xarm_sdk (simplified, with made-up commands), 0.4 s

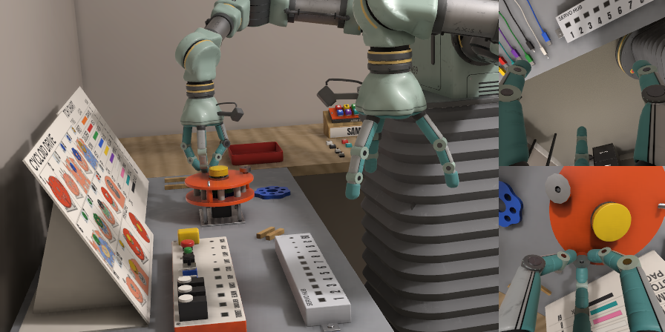R 551 -126 102, 0 0 -100, 96 28 0, 18, tips 0 -17 145, 15 9 145, -15 9 146. L 378 509 209, 0 0 -100, 0 -100 0, 142, tips 0 82 147, 71 -41 147, -71 -41 147. Base. Camera 780 1525 494, -19 -95 -23, -98 21 -6
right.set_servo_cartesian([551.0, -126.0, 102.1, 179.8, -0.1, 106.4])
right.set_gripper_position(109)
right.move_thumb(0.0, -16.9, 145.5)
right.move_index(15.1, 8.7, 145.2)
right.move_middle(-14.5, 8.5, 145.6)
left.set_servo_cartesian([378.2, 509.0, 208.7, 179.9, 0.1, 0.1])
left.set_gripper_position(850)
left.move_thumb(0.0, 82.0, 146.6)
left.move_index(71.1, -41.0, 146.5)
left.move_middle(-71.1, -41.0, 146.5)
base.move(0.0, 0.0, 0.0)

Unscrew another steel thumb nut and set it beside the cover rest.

right.set_servo_cartesian([550.8, -126.9, 108.0, 180.0, 0.0, 82.0])
right.set_gripper_position(139)
right.move_thumb(0.0, -20.7, 146.0)
right.move_index(17.9, 10.2, 145.9)
right.move_middle(-17.0, 9.8, 146.1)
left.set_servo_cartesian([378.4, 509.0, 208.6, 180.0, 0.2, 0.1])
base.move(0.2, 0.1, 0.0)
